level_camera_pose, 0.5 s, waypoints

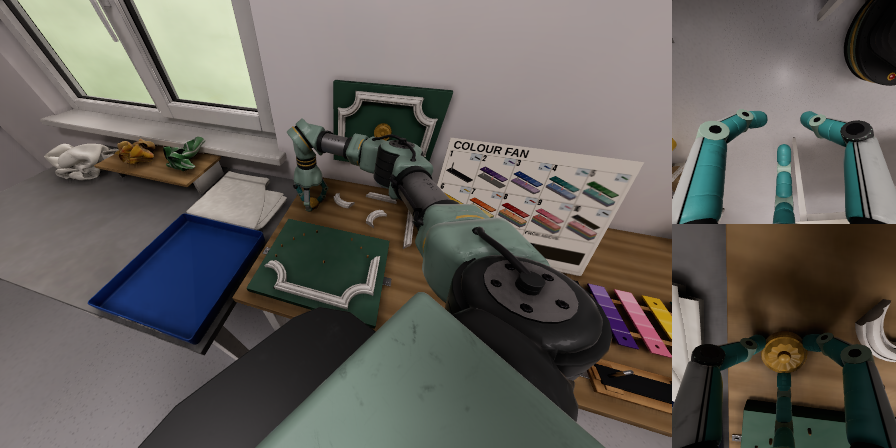R -88 529 598, 0 100 0, 83 0 -57, 48, tips 0 -32 146, 28 16 146, -28 16 146. L -687 472 2, 0 100 0, 99 0 12, 45, tips 0 30 147, 26 -15 146, -26 -15 146. Base. Head -39 47. Camera 544, 0 73 68, 100 0 0
R478632399500600500583500443048t500500500i500500500m500500500 L328618250500600500599500512045t500500500i500500500m500500500 B500500500 E500500

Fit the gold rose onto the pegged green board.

R478627399500600500583500443034t500504499i495497499m505497499 Lt500501500
